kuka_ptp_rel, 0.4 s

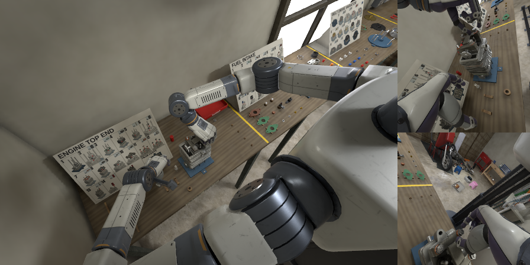R joints 69 -10 -96 57 96 -108 -141, 420 72 229, -1 -1 -100, -85 -53 1, 13, tips 15 27 124, 16 67 126, 7 43 74, -10 40 66, -22 39 59. L joints 19 72 -55 109 72 -29 -19, 417 297 169, 0 0 -100, -67 74 0, 81, tips 15 2 124, 24 -95 125, 6 -95 125, -10 -40 66, -22 -39 59. Torso joints 939. Base. Camera 88 344 950, 44 -31 -84, -58 -82 0

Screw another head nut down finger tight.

R: PTP_REL {A1 -0.08, A2 0.12, A3 0.01, A4 -0.01, A5 -0.08, A6 0.03, A7 -0.37}
R: GRIP(5.7)
R: SET_thumb({thumb_x 0.0, thumb_y 4.4, thumb_z 0.2})
R: SET_index({index_x 0.6, index_y -6.8, index_z 0.2})
L: PTP_REL {A1 0.02, A2 -0.02, A3 -0.01, A4 -0.06, A5 0.08, A6 0.00, A7 -0.08}
